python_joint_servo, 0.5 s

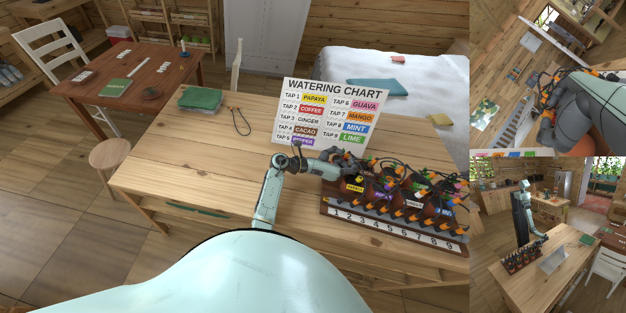R joints 5 14 89 -89 -75 168, 637 -291 955, 72 -69 5, -69 -73 0, 14, tips 22 34 129, 23 81 131, 7 53 90, -13 48 80. Torso joints 550. Base. Camera 102 18 1522, 59 15 -79, 25 -97 0
arm.servo_j([0.094, 0.252, 1.558, -1.552, -1.308, 2.936])
arm.gripper.move(0.014)
arm.move_thumb(0.022, 0.034, 0.129)
arm.move_index(0.023, 0.081, 0.131)
arm.move_middle(0.007, 0.053, 0.090)
arm.move_ring(-0.013, 0.048, 0.080)
torso.move(0.550)
base.move(0.000, 0.000, 0.000)

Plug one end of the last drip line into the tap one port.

arm.servo_j([0.054, 0.204, 1.674, -1.546, -1.348, 2.866])
arm.gripper.move(0.013)
arm.move_thumb(0.023, 0.034, 0.129)
arm.move_index(0.023, 0.079, 0.131)
arm.move_ring(-0.013, 0.048, 0.081)
